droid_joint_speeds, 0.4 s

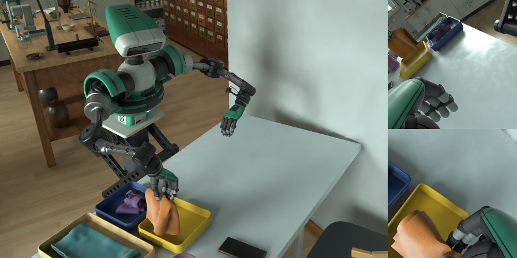R joints 75 51 -41 54 86 -106 -88, 544 -438 189, -1 -20 -98, 3 98 -20, 5, tips 18 41 122, 20 61 126, 4 60 126, -13 54 122, -28 55 109. L joints 41 67 -40 107 112 -73 -71, 406 210 105, -2 -14 -99, 10 99 -14, 46, tips 15 -16 124, 21 -77 125, 4 -77 125, -13 -78 122, -27 -79 110. Torso joints 230. Base. Camera 1377 -1274 1075, -55 69 -47, 80 60 -6

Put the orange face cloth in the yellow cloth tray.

[-0.10, 0.04, 0.01, -0.01, 0.00, 0.06, -0.11, 1.00, 0.000, 0.000, 0.000, 0.000, 0.000, 0.000, 0.000, 0.000, 0.000, 0.000, 0.000, 0.000, 0.000, 0.000, 0.000, 0.00, 0.00, 0.00, 0.00, 0.00, 0.00, 0.00, 0.52, 0.000, 0.000, 0.000, 0.000, 0.000, 0.000, 0.000, 0.000, 0.000, 0.000, 0.000, 0.000, 0.000, 0.000, 0.000, 0.000, 0.000, 0.000, 0.000]
